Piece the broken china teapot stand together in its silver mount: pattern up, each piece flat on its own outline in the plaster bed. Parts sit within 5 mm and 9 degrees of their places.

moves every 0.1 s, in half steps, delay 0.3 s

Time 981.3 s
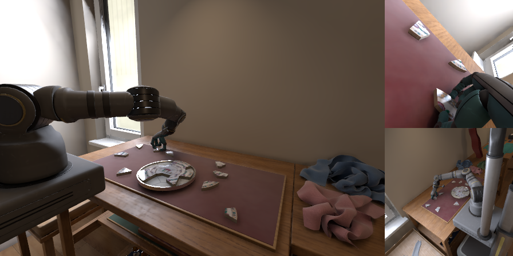C513 R461578458500600500417500555013t514522590i514559591m505537557e468514371

R500478500e500494497
R500486500e500498497
Rm500501499
hold
hold
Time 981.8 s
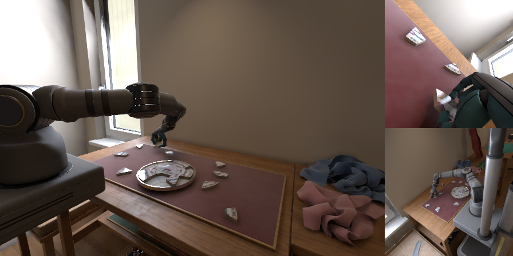C513 R461573457500600500417500556013t514521590i514558592m505537554e468511370

R505492497498516494500
R510486490498534490500
R520484483496558483500
R527488479493574480500
R533490474490586482500
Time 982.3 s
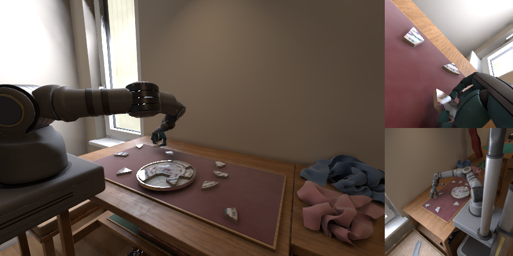C513 R462572457503600499422503562014t514521590i514558592m505538553e468509368

R538488471491592487500
R542488463490594492500e457392494
R545488459492596496500e447398505
R547490452493596500500e440408512
R549492448496598501500e437418517
